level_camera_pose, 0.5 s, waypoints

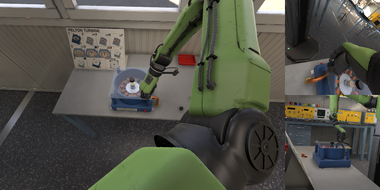R 36 567 364, 5 99 9, -70 10 -71, 17, tips 16 29 124, 24 61 125, 6 61 125, -10 43 56. Base. Head -37 57. Camera 742, 0 84 54, 100 0 0
R509642341505599509430510429017t500500500i500500500m500500500r500500500 B500500500 E500500

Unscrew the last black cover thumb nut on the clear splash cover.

R509642341505599510430511430036t500489500i500513500m500513500r500499503
